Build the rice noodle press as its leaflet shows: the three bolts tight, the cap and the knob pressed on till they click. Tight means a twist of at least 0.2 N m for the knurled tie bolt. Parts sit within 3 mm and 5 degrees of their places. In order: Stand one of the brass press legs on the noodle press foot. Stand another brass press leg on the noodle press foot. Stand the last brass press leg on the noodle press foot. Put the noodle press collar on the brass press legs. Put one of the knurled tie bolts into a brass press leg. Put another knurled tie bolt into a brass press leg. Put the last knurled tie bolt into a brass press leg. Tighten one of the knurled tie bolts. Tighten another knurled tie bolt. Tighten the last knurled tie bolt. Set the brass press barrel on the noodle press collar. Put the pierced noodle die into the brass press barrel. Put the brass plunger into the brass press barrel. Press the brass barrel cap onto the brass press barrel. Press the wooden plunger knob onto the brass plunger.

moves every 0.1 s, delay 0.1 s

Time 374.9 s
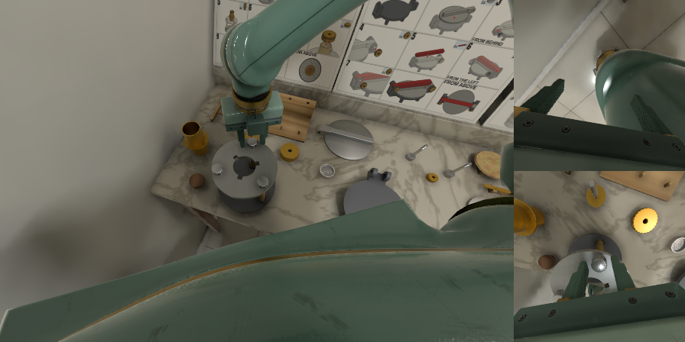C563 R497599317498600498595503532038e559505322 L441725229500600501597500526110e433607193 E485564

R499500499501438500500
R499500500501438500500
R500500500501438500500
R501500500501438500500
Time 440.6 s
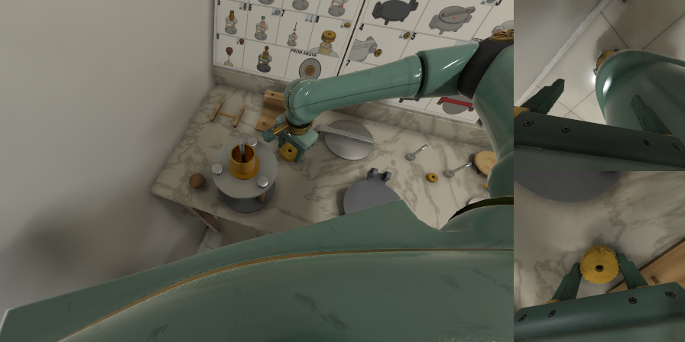C563 R525632329502600499433502574059e591549318 L441726229500600501597500526110e433607193 E485564

R500480500
R501472499
R501465499500502500500
R500460499500505500500
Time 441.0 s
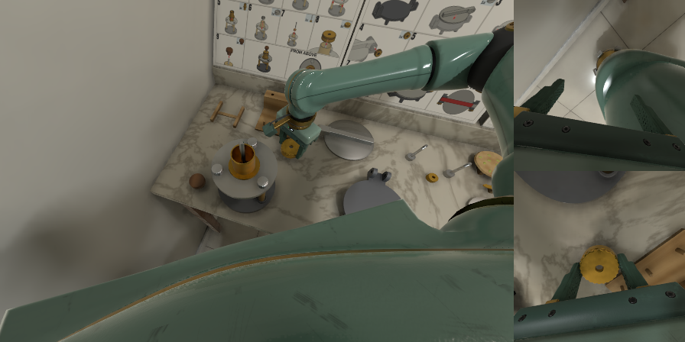C563 R525624329502600500433501574059e593545318 L441726229500600501597500526110e433607193 E485564

R500457499500509500500
R500456499500513500500
R501457499499516499500
R501456499499516499500
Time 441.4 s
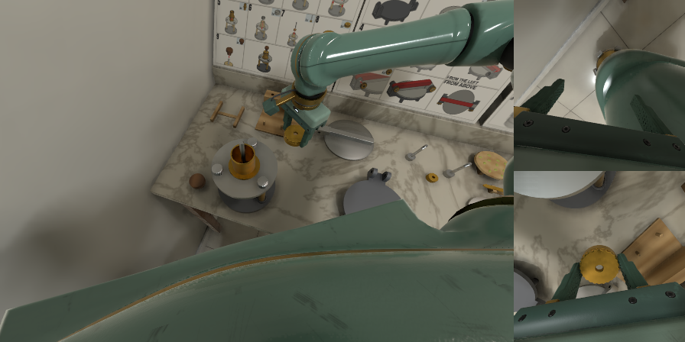C563 R525607329501600500442501582059e596535318 L441726229500600501597500526110e433607193 E485564

R499456499500516500500
R497457498500516500500
R494458495499516500500e495468498
R488461491499516500500
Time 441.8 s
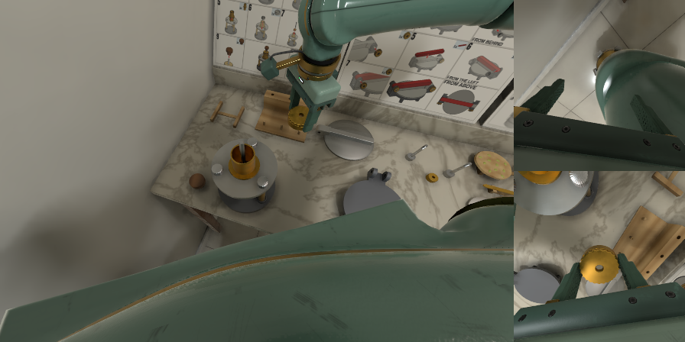C563 R525589329501600499462501593059e596524317 L441726229500600501597500526110e432607193 E485564

R480467485500516500500
R473473480500516499500
R470482476500515500500
R469490474500515500500
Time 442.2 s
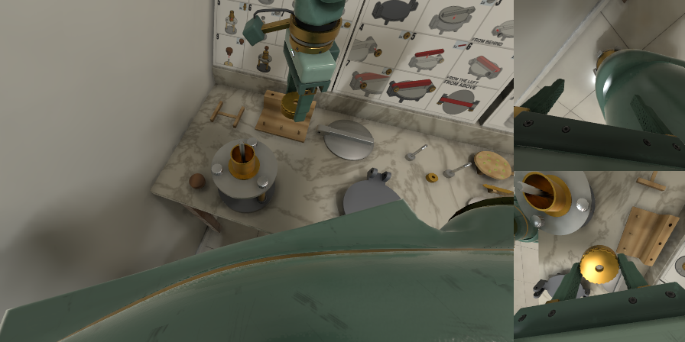C563 R517576323501600499485501599059e589511317 L441726229500600501597500526110e432607193 E485564

R469496473499516500500
R468498473499515501500
R467498473500511501500
R468498474500507501500
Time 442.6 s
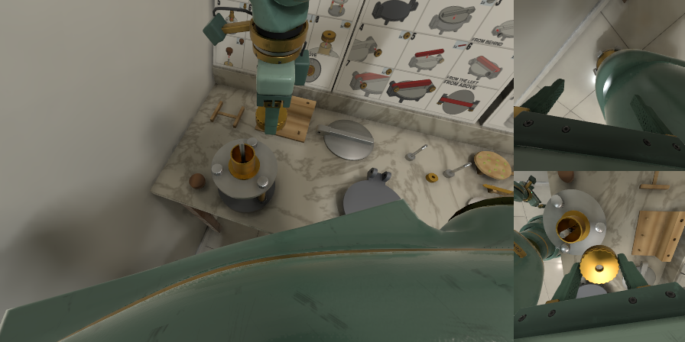C563 R505573312501600498507502600059e575503319 L441726229500600501597500526110e433607193 E485564

R472503478
R480508484
R489511491
R496510497
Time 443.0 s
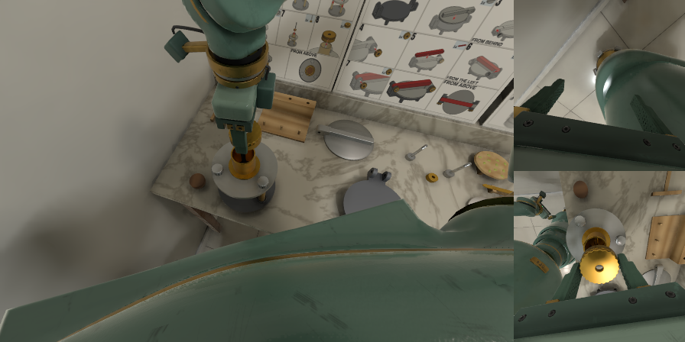C563 R493574303501600498513501599059e562500320 L441726229500600501597500526110e433607193 E485564

R500506499
R500502500500500500500
hold
hold
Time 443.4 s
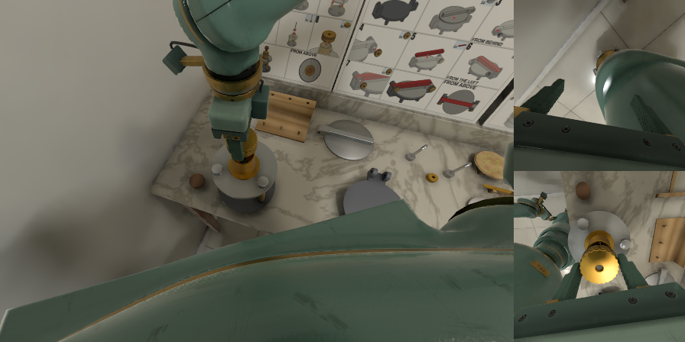C563 R492578303501600498513502599059e560502321 L441726229500600501597500526110e433607193 E485564

hold
R500501499
R500503499
R500504499
R500503500
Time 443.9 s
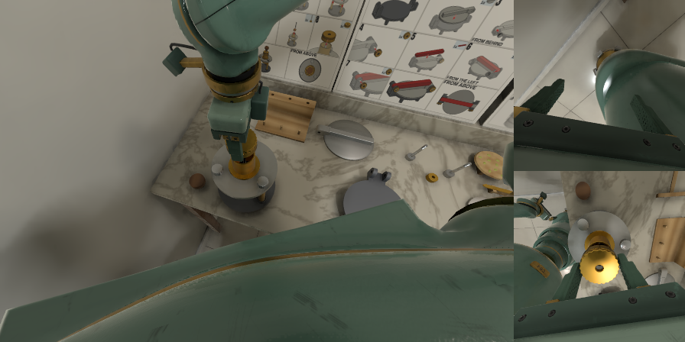C563 R492579302501600498513502599059e559502321 L441726229500600501597500526110e433607193 E485564

R500503500
R500503500
R500504499
R501504499
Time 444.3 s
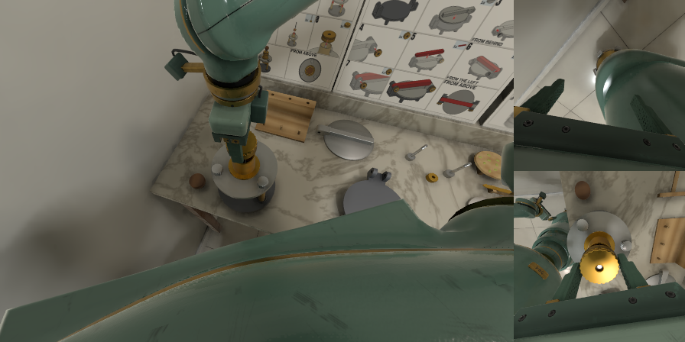C563 R492580302501600498513502599059e559503321 L441726229500600501597500526110e433607193 E485564

R501505499
R500505500
R500505500
R500505500
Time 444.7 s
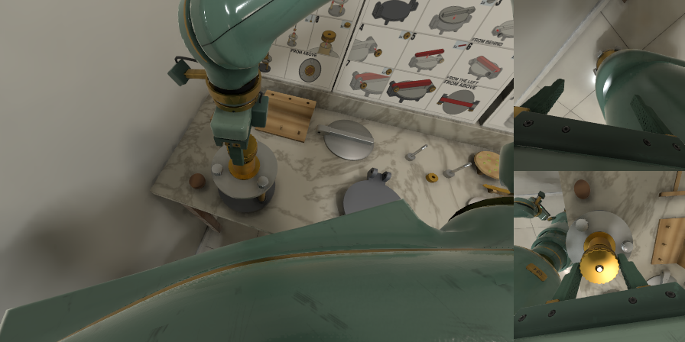C563 R492583302501600498513502599059e559505322 L441726229500600501597500526110e433607193 E485564

R500505500
R500504500
R500504500
R500503499
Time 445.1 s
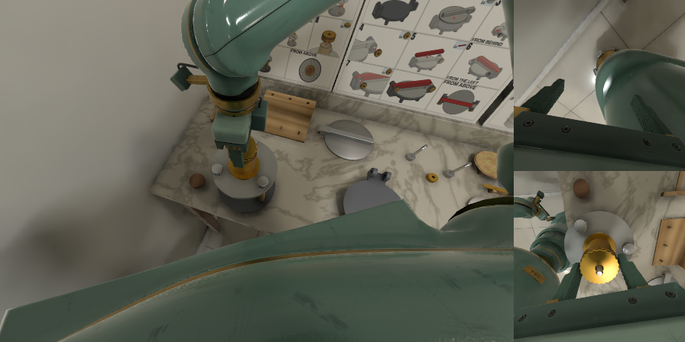C563 R492585303501600498513502599059e558506322 L441726229500600501597500526110e433607193 E485564

R501502499
hold
hold
R500499500
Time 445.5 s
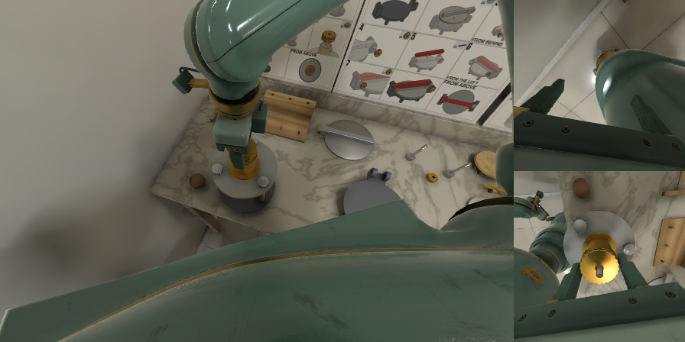C563 R492586303501600498513502599059e558507323 L441726229500600501597500526110e433607193 E485564

hold
R500500500
hold
R500501499
R500501499
R500502500
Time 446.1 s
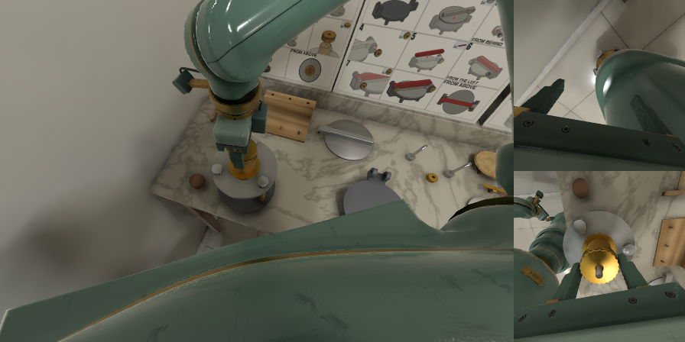C563 R492586302501600498513502599059e558507323 L441726229500600501597500526110e433607193 E485564

R501501500
R500501500
R500501499
R500502499
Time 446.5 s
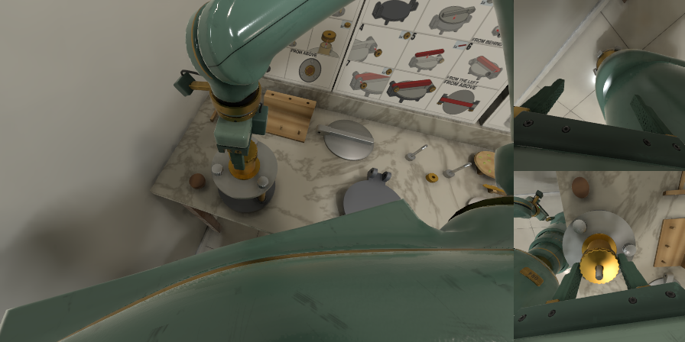C563 R492587302501600498513502599059e558508323 L441726229500600501597500526110e433607193 E485564

hold
R500501500
R500501500
R500502500
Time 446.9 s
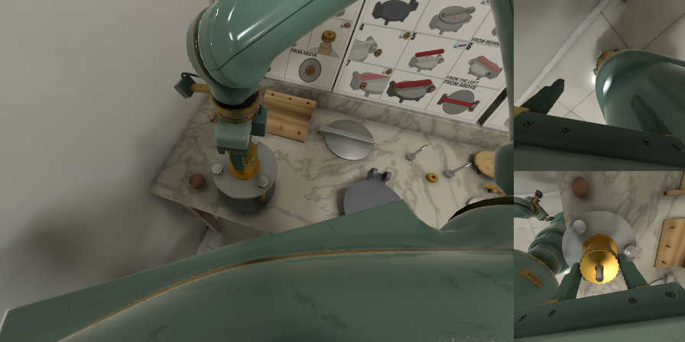C563 R492588302501600498513502599059e558508323 L441726229500600501597500526110e433607193 E485564

hold
R500501500
R500501500
R500502500
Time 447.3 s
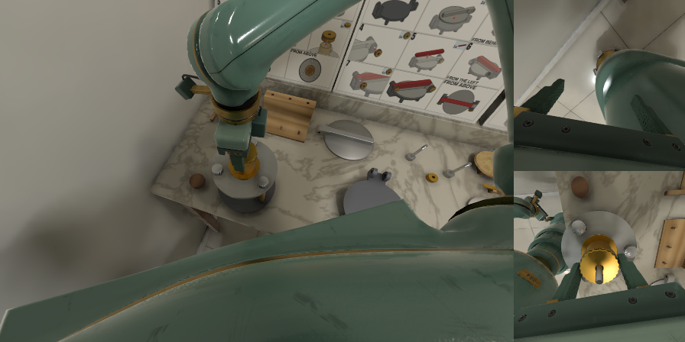C563 R492589303501600498513502599059e557509323 L441726229500600501597500526110e433607193 E485564

R500502499
hold
hold
R501503499
hold
R501504499
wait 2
R500505499
hold
R500505499
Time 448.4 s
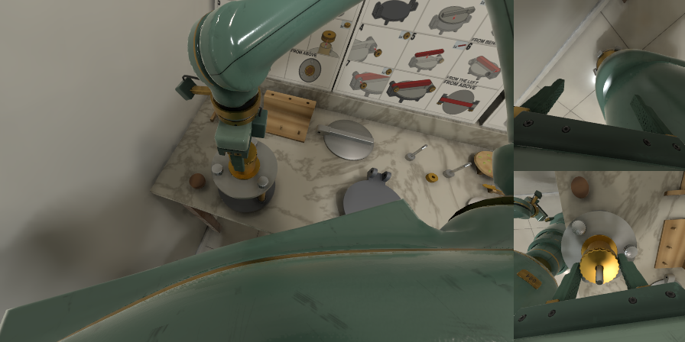C563 R492589303501600498513501599059e557509323 L441726229500600501597500526110e433607193 E485564

hold
R500505500
R500506500
hold
R500507500
R500508499
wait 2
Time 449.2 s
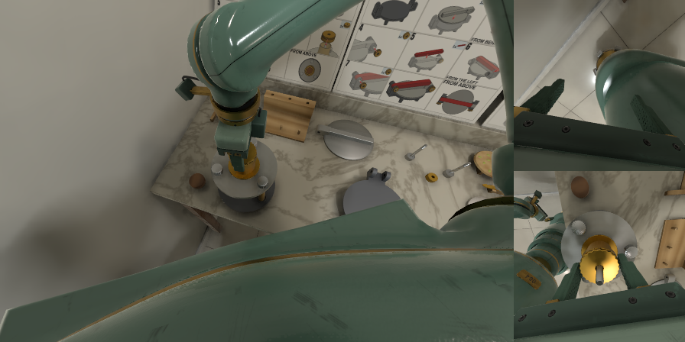C563 R492589303501600499513501599059e557509324 L441726230500600501597500526110e432607193 E485564

hold
hold
R500506499
R500504499
R500502499
R500500499
R500499499
R500498499
hold
R500497499
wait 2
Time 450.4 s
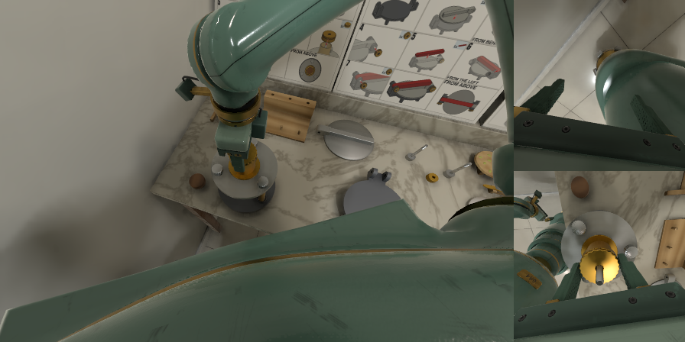C563 R492589302501600498513502599059e557509323 L441725229500600501597500526110e433607193 E485564

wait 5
R500498500
R500499499500500500514
R500499499500500500513
hold
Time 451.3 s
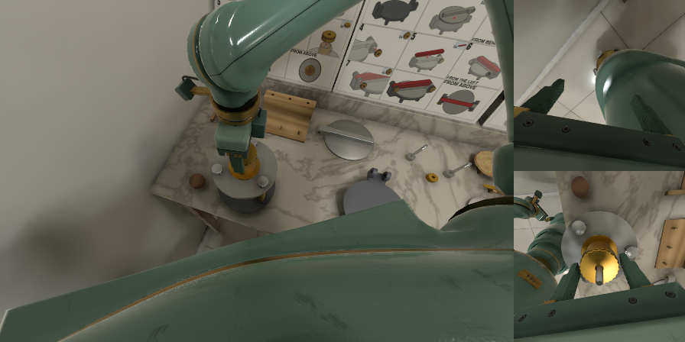C563 R492589302501600498513502599073e557509323 L441726229500600501597500526110e433607193 E485564

hold
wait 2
R501496500
R501491500
R500483500
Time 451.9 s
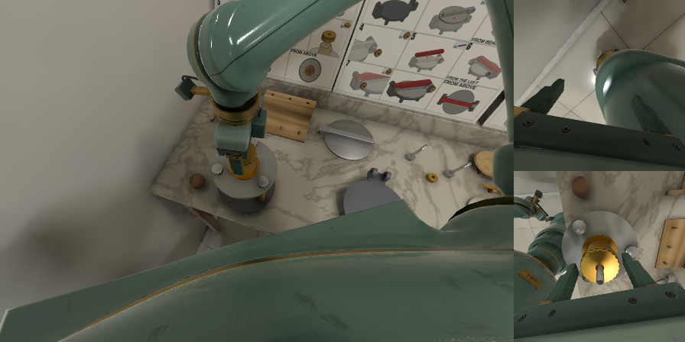C563 R492588302501600498513502599072e557508323 L441726229500600501597500526110e433607193 E485564

R499476499
R499470499
R495467499500501500500
R483476500500503500500
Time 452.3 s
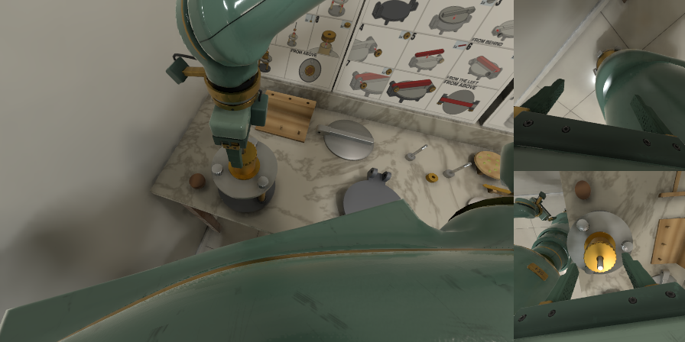C563 R492579302501600498513502599072e559502321 L441726229500600501597500526110e433607193 E485564

R470490501500506500500
R464501501500509499500
R464506501500510500490
R465511501500510500500
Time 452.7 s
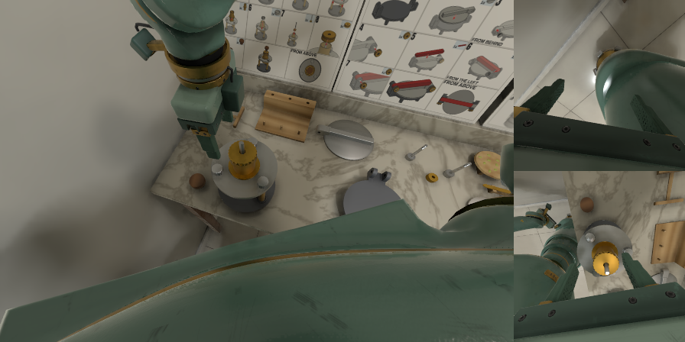C563 R482573302501600498521502598072e550498318 L441726229500600501597500526110e433607193 E485564

R465514501500510501500
R465518501500510501500
R467520501501511501500
R473525501501511501500
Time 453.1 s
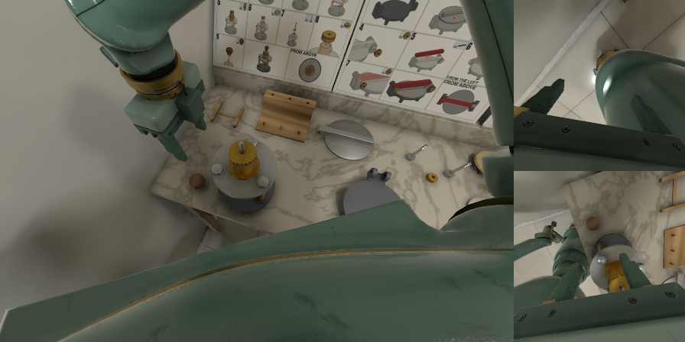C563 R467579303501600497535502594062e535502316 L441726229500600501597500526110e433607193 E485564

R480531501500510501500
R489536501500506501500
R495538501501503501500
R498539500
